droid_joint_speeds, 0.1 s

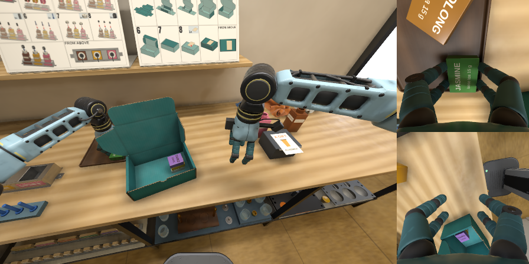R joints 116 42 -100 113 111 -90 -103, 407 -127 159, -1 -1 -100, -99 14 1, 57, tips 19 -36 131, 19 36 131, -19 36 131, -19 -36 131. L joints 76 60 -75 85 -97 92 -58, 519 363 27, 0 0 -100, 14 -99 0, 49, tips 19 32 131, 19 -33 131, -19 -33 131, -19 33 131. Torso joints 570. Base. Head 0 43. Camera 137 1 495, 73 0 -68, 0 -100 0

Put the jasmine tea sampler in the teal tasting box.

[0.00, 0.00, 0.00, 0.00, 0.00, 0.00, 0.00, 0.49, 0.000, 0.000, 0.000, 0.000, 0.000, 0.000, 0.000, 0.000, 0.000, 0.000, 0.000, 0.000, 0.47, 0.02, 0.17, -0.17, 0.16, 0.63, -0.60, 0.69, 0.000, 0.000, 0.000, 0.000, 0.000, 0.000, 0.000, 0.000, 0.000, 0.000, 0.000, 0.000, -0.001, 0.000, 0.000, 0.00, 0.00, 0.00]
